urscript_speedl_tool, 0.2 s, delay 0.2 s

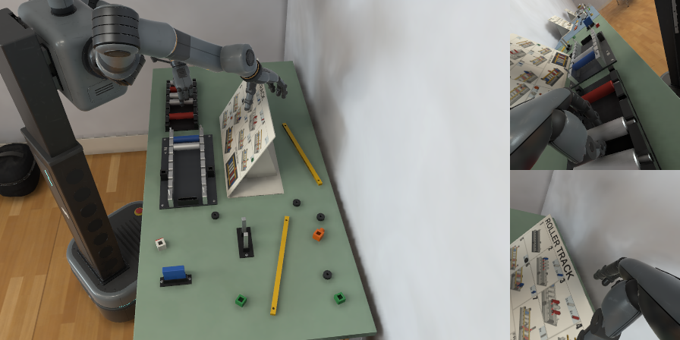R 29 841 1103, 0 100 0, 73 0 68, 96, tips 17 -13 122, 29 106 123, 6 107 125, -18 107 121. L -283 1124 1459, 1 100 0, -37 0 93, 8, tips 16 -29 123, 25 -63 125, 6 -44 68, -13 -40 60. Base. Camera 1932, 1 72 69, 100 -1 0

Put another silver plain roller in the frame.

speedl(in_tool([0.000, 0.000, 0.000, 0.00, 0.00, 0.00]), a=5) # right
rq_move(0) # right
set_thumb([0.000, 0.000, 0.000]) # right
set_index([0.000, 0.000, 0.000]) # right
set_middle([0.000, 0.000, 0.000]) # right
set_ring([0.000, 0.000, 0.000]) # right
speedl(in_tool([0.020, -0.111, -0.203, -0.04, -0.02, 0.04]), a=5) # left
rq_move(255) # left
set_thumb([0.000, 0.000, 0.000]) # left
set_index([0.000, 0.000, 0.000]) # left
set_middle([0.000, 0.000, 0.000]) # left
set_ring([0.000, 0.000, 0.000]) # left
set_base([0.000, 0.000, 0.00])
